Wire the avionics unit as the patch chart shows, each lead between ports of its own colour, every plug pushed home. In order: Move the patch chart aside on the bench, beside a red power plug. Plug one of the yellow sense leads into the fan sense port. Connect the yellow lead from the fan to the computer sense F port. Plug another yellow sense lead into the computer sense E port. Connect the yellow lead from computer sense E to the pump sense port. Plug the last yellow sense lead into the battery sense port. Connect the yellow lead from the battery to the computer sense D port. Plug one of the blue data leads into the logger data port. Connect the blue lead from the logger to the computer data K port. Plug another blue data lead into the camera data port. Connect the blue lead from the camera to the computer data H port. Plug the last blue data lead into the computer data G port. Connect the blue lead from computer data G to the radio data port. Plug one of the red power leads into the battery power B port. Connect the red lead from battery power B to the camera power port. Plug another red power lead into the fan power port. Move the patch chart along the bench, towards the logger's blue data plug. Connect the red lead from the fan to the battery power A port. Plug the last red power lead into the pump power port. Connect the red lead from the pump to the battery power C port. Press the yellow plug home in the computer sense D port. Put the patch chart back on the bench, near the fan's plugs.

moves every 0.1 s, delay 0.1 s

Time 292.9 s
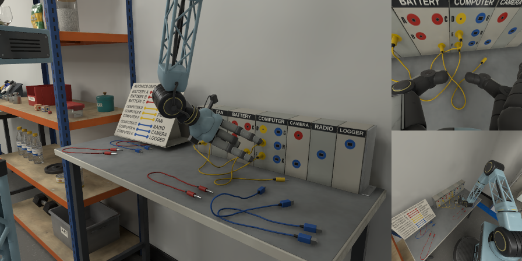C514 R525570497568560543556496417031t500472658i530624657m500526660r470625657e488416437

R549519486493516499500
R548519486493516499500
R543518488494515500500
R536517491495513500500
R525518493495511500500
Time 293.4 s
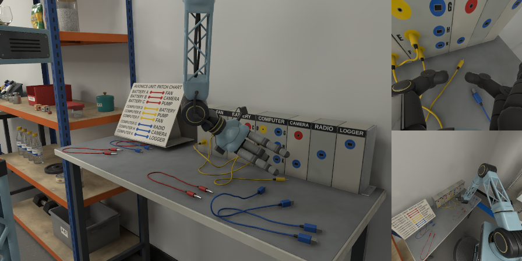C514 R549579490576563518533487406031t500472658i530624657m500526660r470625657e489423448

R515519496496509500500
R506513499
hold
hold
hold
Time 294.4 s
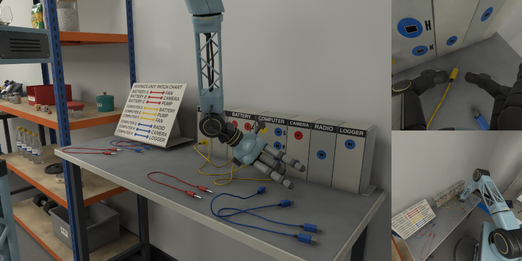C514 R563592490577563508524483404031t500472658i530624657m500526660r470625657e491435456

R502517501
R500510500
hold
Rt500499501
R499502500
hold
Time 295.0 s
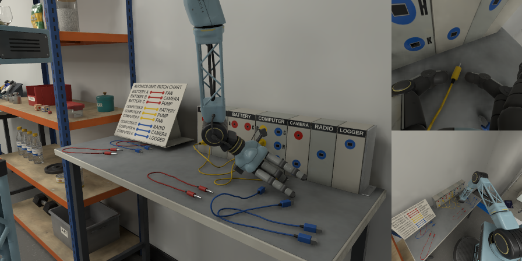C514 R564597490577563508524483404031t500472657i530624657m500526660r470625657e492442457

R498502500t500498501
R498501500t500501501m500498500
Rt500505501m500495500
Rt500505500m500495500
Rm500495500
Rt500503500m500495500
Rt500503500m500495500
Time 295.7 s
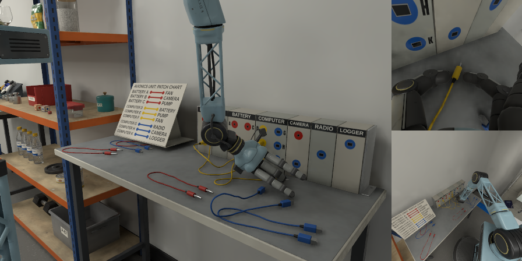C514 R563597490577563508524483404022t500476658i530624657m500521660r470625657e492442457

Rt500503500m500495500
Rt500504500m500495500
Rt500504500m500495500
Rt500505500m500495500
R499501500t500505500m500495500
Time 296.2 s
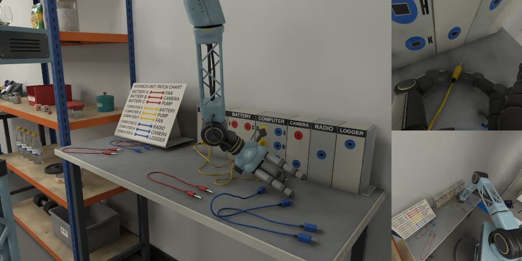C514 R563597490577563508524483404011t500480659i530624657m500514660r470625657e492442457

Rt500503498i500499501m500494497r500499501
Ri500497503m500494496r500497503
R500499500t500501498i500496504r500495504
R499495500i500496504r500496503
R498491500t500504498i500498502m500493496r500497502
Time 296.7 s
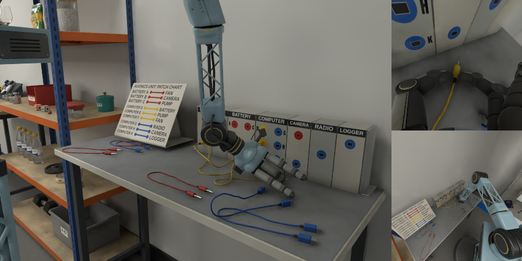C514 R563597490577563508524483404007t500482658i530622659m500512660r470622659e491442457

R497487500i500498501m500493496r500496503
R495484501t500505498i500497502m500492496r500494505
R493483501i500497502m500491495r500493505
R495488501t500506497i500499500m500490495r500492505
R498495500t500507497r500494504
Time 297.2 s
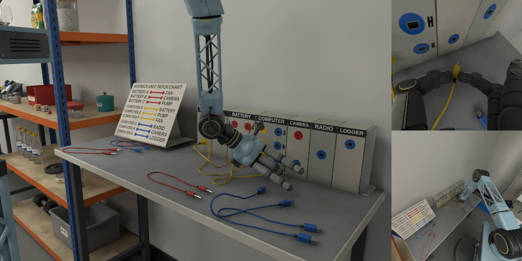C514 R561591490577563508524483404006t500482658i530613666m500511660r470614665e491435457

Ri500502498m500489494r500494504
Rt500508496i500503498m500488493r500495503
Ri500503498m500487492r500495503
Ri500503498m500486492r500495503
R494495499
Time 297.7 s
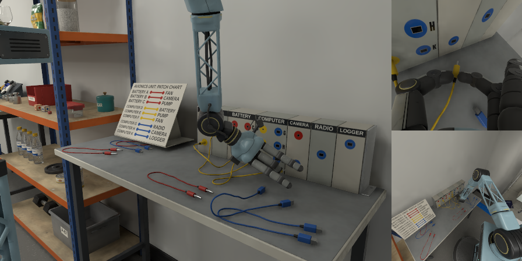C514 R561589490577563508524483404006t500482658i530611668m500511660r470605671e490434457

R483487496t500509495i500499501m500485491r500496502
R474477495500499500500t500510494i500498501m500484490r500496502
R468469496500495500500i500498501r500495502
R472464502501490501500t500511494i500498501m500483489
R481461510502485501500i500496502m500482489r500499500
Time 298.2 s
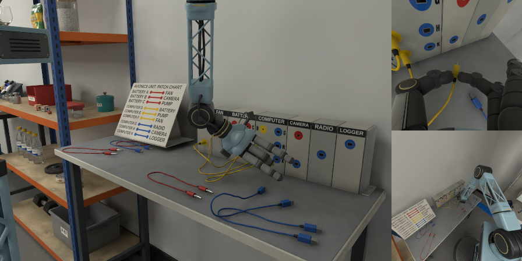C514 R553583489577563509525483405006t500482658i530609669m500511661r470599674e489425455

R492460518502482501500t500512493m500481488r500503499
R499461524503480502500r500505498
R504464528503480502500i500498501m500480487r500505498
R507470530503480502500t500513492m500479486r500504498
R509484528502483501500
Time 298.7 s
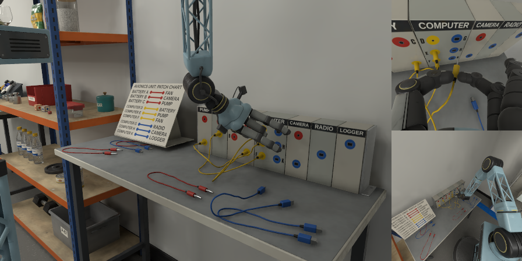C514 R547562499569564534553487416006t500482658i530605671m500511661r470601673e484406444

R510503520501489501500t500514492m500478485
R508512511501494501500
Rt500515491m500477484
R501501500
Rt500515490i500497501m500476483r500497501
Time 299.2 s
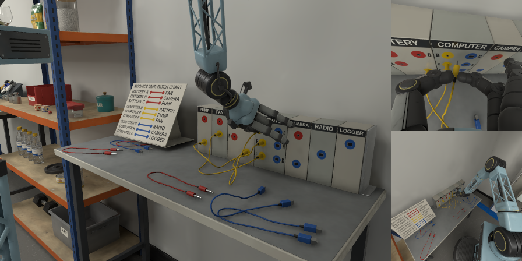C514 R551561508561564547567489427006t500482659i530604672m500511661r470604672e485408439

R500501501500499500500t500512493i500494503m500480487r500494503
Rt500510494i500493503m500483489r500493504
Ri500494503r500494503
R499499500
R497500504
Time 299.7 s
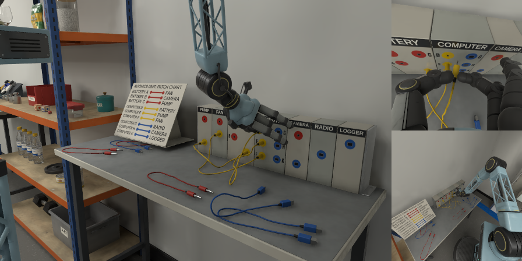C514 R551561508561564547568489427006t500482659i530598675m500511661r470598675e486409438

R496501508500499500500
R494502511500498500500
R494502512500497500500
R497501509
R501500506
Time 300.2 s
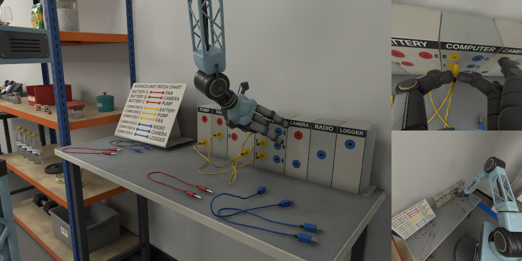C514 R548561512559564549570489429006t500482659i530595676m500511661r470595676e486409440

R503500504
R502500503
R502499502
R503499502
R502499502
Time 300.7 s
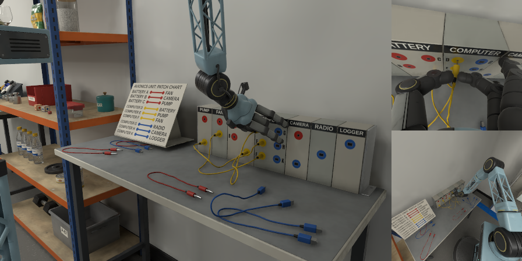C514 R549561514559564549570489430006t500482659i530595676m500511661r470595676e486410441

hold
Rt500512493m500481488
Rt500514491m500478485
Rt500512492i500499501m500480487r500499500
Rt500513492i500499500m500479486
R501500500502499498500t500516490m500475482
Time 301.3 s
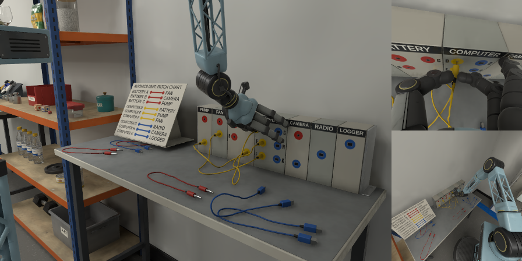C514 R550561515559564549570489429006t500482659i530595676m500511660r470594676e486410442

R501500500506498494500t500518488m500472479r500501500
R501500499510498490500t500520486m500470476
R502500500512497488500t500521486m500469475
R502500500513497488500
R503500501513497488500
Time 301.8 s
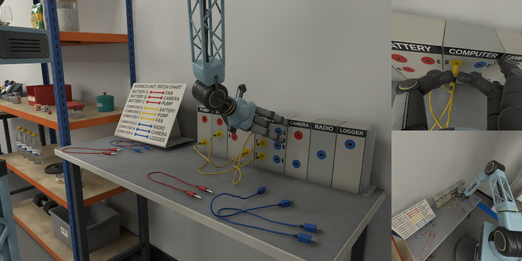C514 R550561515564551557571489430005t500482659i530594676m500510660r470595676e489419433

R503501501514497488500
R504501502514497488500
R503501503512498490500
R505499505507499493500
R506499507
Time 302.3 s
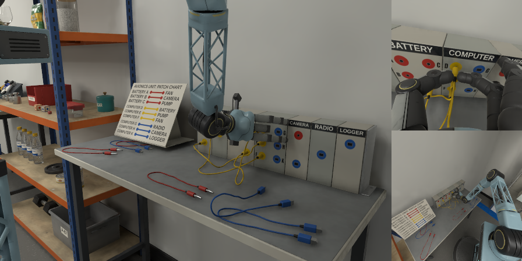C514 R551561515569525568572490431005t500482659i530594676m500510660r470595676e493438422

R507499508
R508499509
R509499511
R507499509
R508499509
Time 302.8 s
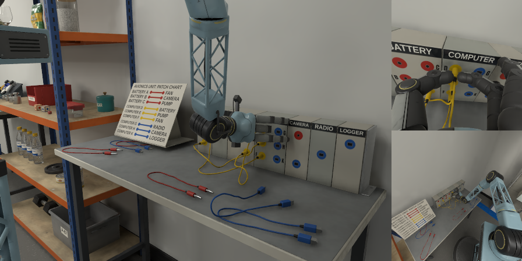C514 R552561516569521569572489431006t500482658i530594676m500511660r470595676e493440422

hold
hold
R503499505
R500499501t500517490m500475484
R499499501t500506497m500490495
Rt500500499m500499500
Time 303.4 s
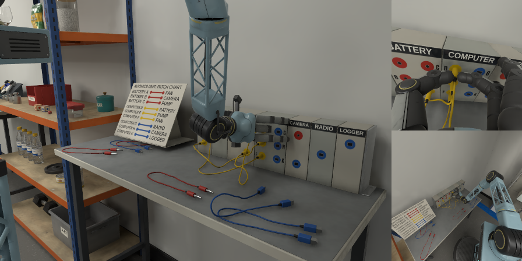C514 R552561516569521569572489431006t500482659i530594676m500511660r470595676e493440422

Rt500499500m500501500
R500500502t500498500
Rm500501499
Rt500496500i500502499m500503499r500502499
Rt500494500i500511495m500510500r500511494
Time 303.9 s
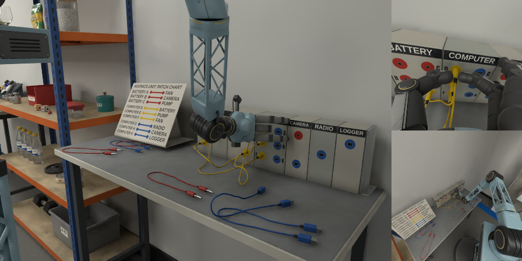C514 R552561516569521569572489431008t500481658i530594676m500512660r470595676e493440422

Ri500517491m500509500r500519490
Rt500498499i500517490m500506500r500520488
Rt500501499i500516489r500515489
Ri500513491r500510492
R499499499499500501500t500501500i500510493r500510492
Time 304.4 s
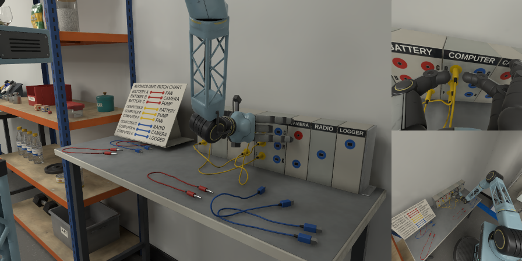C514 R552561516569521569572489431022t500476658i530614665m500521660r470615665e493440422

R495493495495501505500i500505496
R491487490490501510500i500502498r500504496
R488483488487502512500
R487483487486502513500i500502498
R488484487486502513500i500503497
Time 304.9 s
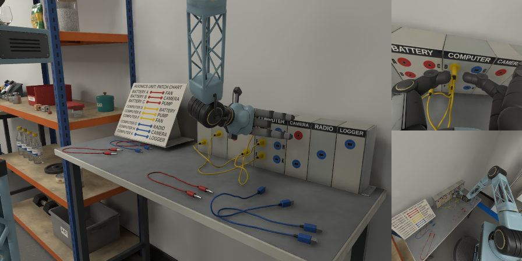C514 R549557513567536565572490431021t500477658i530623659m500521660r470624657e490425424

R489484488486502513500
R492489492
R497495498496500504500
hold
hold
